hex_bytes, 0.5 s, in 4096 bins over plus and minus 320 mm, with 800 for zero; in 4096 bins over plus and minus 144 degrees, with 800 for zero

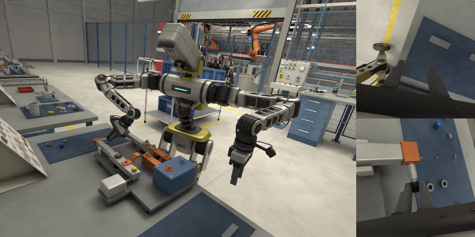R -338 520 1000, -64 77 -2, -61 -50 61, 15. L 256 421 594, 0 100 0, -58 0 -82, 45. Base. Camera 588, 3 34 94, 99 -10 0

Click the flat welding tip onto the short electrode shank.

8078057FA7FF79B802FFF800800800800800800962800800800
